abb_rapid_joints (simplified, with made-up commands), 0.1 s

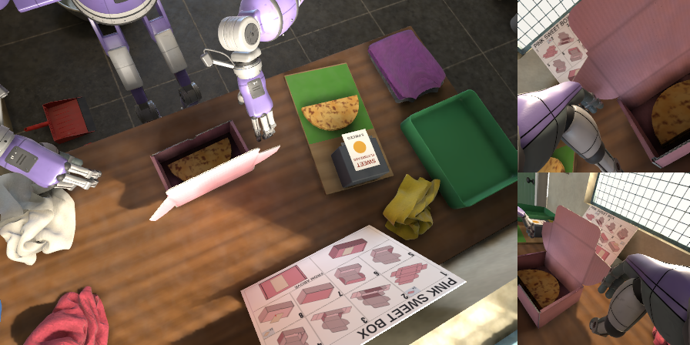R joints 103 77 -61 112 96 -54 13, 517 -243 219, 5 31 -95, 90 40 17, 40, tips 15 19 124, 23 74 125, 6 74 125, -10 40 66. L joints 106 51 -73 119 51 -83 65, 535 155 139, 0 0 -100, -100 1 0, 96, tips 15 12 123, 21 -105 124, 4 -106 125, -13 -107 121. Torso joints 374. Base. Camera 823 -44 843, -20 20 -96, 47 88 8
T_ROB_R: MoveAbsJ [102.8,77.0,-61.0,112.0,96.2,-53.6,13.0], v10, fine, tool0;
T_ROB_R: g_MoveTo 40.1;
T_ROB_R: Set_thumb [15.0,19.2,124.0];
T_ROB_R: Set_index [23.3,74.5,125.2];
T_ROB_R: Set_middle [6.5,74.0,125.1];
T_ROB_R: Set_ring [-9.8,40.1,65.8];
T_ROB_L: MoveAbsJ [105.8,51.3,-72.8,119.1,51.0,-83.3,64.6], v10, fine, tool0;
T_ROB_L: g_MoveTo 96.0;
T_ROB_L: Set_thumb [14.7,11.7,123.1];
T_ROB_L: Set_index [21.3,-105.2,124.4];
T_ROB_L: Set_middle [4.2,-106.0,125.2];
T_ROB_L: Set_ring [-12.7,-107.1,121.5];
Set_torso [374.1];
Set_base [0.0,0.0,0.0];

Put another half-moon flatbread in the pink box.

T_ROB_R: MoveAbsJ [102.8,77.0,-61.0,112.0,96.1,-53.7,13.0], v10, fine, tool0;
T_ROB_R: g_MoveTo 40.5;
T_ROB_R: Set_thumb [14.9,19.1,124.0];
T_ROB_R: Set_index [23.2,75.0,124.9];
T_ROB_R: Set_middle [6.5,74.2,125.1];
T_ROB_R: Set_ring [-9.8,40.1,65.9];
T_ROB_L: MoveAbsJ [103.8,58.7,-70.9,116.9,54.5,-76.5,55.8], v300, fine, tool0;
T_ROB_L: Set_thumb [14.7,12.0,123.4];
T_ROB_L: Set_index [21.3,-106.8,124.5];
T_ROB_L: Set_middle [4.2,-106.4,125.2];
T_ROB_L: Set_ring [-12.6,-106.3,121.5];
Set_base [0.1,-0.2,0.0];
